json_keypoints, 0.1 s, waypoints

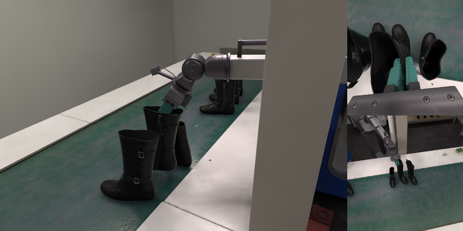R 892 -89 254, 55 -9 -83, -13 -99 3, 7. Base. Camera 749 682 596, 14 -90 -42, -99 -12 -6
{"arm": {"points": [825.9, -77.7, 353.3, 894.3, -75.4, 253.7, 890.7, -102.7, 254.4]}, "base": [0.0, 0.0, 0.000]}

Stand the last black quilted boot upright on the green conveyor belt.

{"arm": {"points": [860.8, -77.6, 353.0, 929.1, -77.7, 253.8, 926.8, -97.6, 254.3]}, "base": [-0.2, -0.2, 0.001]}
